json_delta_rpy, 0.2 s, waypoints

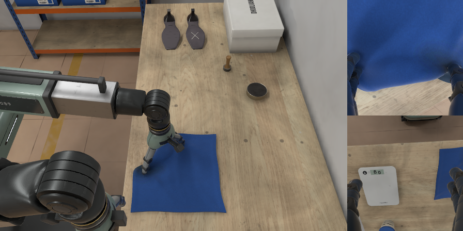R 520 -201 257, 0 0 -100, 0 100 0, 126, tips 0 -75 146, 12 74 147, -12 74 147. L 594 120 17, 0 0 -100, -70 -71 0, 126, tips 0 75 146, 12 -74 146, -12 -74 147. Camera 655 -358 829, -3 62 -79, 100 1 -3

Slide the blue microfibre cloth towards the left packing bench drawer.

{"right": {"position": {"x": 0.3, "y": 0.1, "z": -0.2}}, "left": {"position": {"x": -0.2, "y": 11.7, "z": -3.6}, "rotation": {"roll": 0.1, "pitch": 0.2, "yaw": 0.1}, "thumb": {"thumb_x": 0.0, "thumb_y": -3.6, "thumb_z": 1.1}, "index": {"index_x": 0.0, "index_y": 0.0, "index_z": 0.3}, "middle": {"middle_x": 0.0, "middle_y": 0.7, "middle_z": 0.4}}}
